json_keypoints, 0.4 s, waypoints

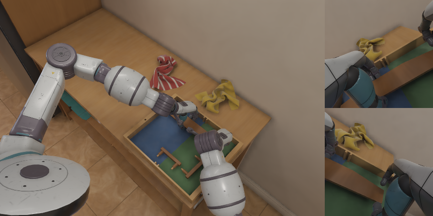R 789 -147 42, 2 0 -100, 99 -11 2, 31, tips 24 23 135, 24 93 137, 9 54 89. L 806 46 29, 2 -10 -99, -100 5 -3, 50, tips 22 -23 153, 30 -93 155, 6 -94 154. Base. Camera 227 -364 1114, 41 42 -81, 70 -71 -1
{"right": {"points": [786.8, -147.0, 161.5, 763.7, -144.5, 41.1, 814.0, -150.3, 41.9], "thumb": [23.8, 22.5, 135.0], "index": [24.4, 93.3, 136.7], "middle": [8.5, 53.8, 89.1]}, "left": {"points": [803.0, 58.2, 148.5, 770.6, 47.9, 28.2, 840.6, 44.2, 30.1], "thumb": [21.7, -23.0, 153.2], "index": [29.6, -93.4, 154.7], "middle": [5.5, -93.8, 154.4]}, "base": [0.0, 0.0, 0.000]}

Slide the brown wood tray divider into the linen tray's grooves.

{"right": {"points": [787.0, -150.2, 167.0, 763.6, -147.6, 46.6, 814.4, -153.5, 47.5], "thumb": [23.8, 22.6, 134.8], "index": [24.4, 93.6, 136.9], "middle": [8.5, 54.0, 92.7]}, "left": {"points": [803.0, 58.2, 148.9, 778.0, 47.5, 28.8, 833.1, 44.6, 30.3], "thumb": [23.6, -46.8, 148.3], "index": [29.3, -76.6, 151.7], "middle": [5.8, -84.7, 152.4]}}
